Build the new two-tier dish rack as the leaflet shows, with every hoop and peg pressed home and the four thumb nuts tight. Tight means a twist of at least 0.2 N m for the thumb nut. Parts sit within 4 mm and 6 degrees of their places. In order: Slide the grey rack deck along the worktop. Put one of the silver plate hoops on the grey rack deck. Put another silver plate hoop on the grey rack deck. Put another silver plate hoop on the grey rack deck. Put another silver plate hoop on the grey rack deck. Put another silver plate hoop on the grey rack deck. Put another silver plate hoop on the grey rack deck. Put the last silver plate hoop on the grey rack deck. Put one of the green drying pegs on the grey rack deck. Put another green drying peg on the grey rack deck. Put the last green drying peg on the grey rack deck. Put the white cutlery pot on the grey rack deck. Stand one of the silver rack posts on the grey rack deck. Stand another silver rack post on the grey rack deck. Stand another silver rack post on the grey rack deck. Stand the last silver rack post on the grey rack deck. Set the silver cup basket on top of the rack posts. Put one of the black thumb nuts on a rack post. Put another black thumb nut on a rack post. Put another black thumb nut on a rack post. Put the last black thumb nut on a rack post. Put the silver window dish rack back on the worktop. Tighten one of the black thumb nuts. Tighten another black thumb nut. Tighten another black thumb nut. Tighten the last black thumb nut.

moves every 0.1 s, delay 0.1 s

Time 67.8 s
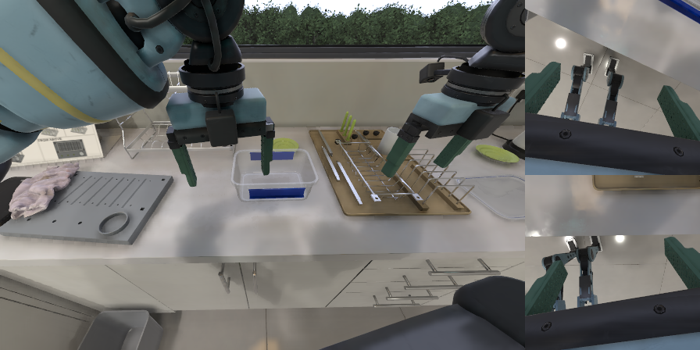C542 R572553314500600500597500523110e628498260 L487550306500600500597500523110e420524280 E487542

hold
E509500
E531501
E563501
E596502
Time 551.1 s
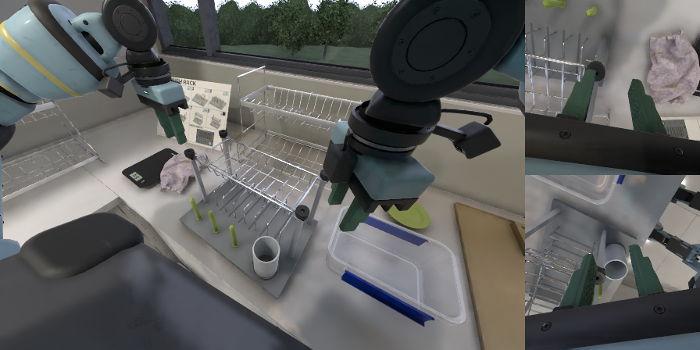C543 R531559290500600499508499400038e594497246 L447559346500600500420500560038e385530310 E526543

hold
hold
hold
hold
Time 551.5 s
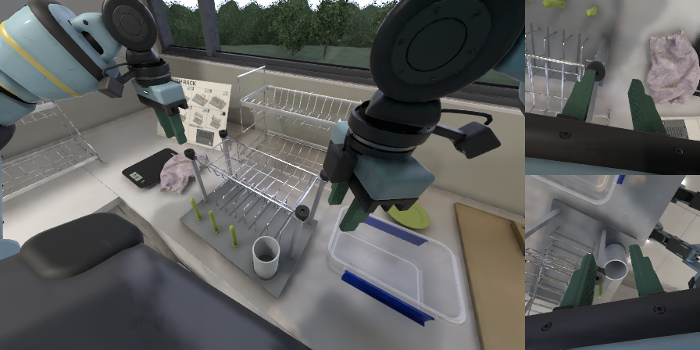C543 R531559290500600499508499400038e594497246 L447559346500600500420500560038e385530310 E526543

hold
hold
hold
hold
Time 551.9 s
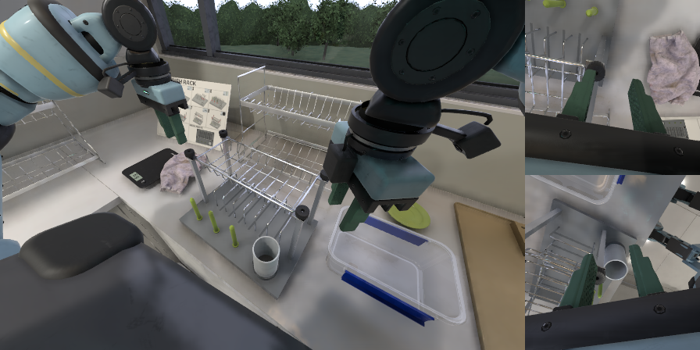C543 R531559290500600499508499400038e594497246 L447559346500600500420500560038e385530310 E526543

done
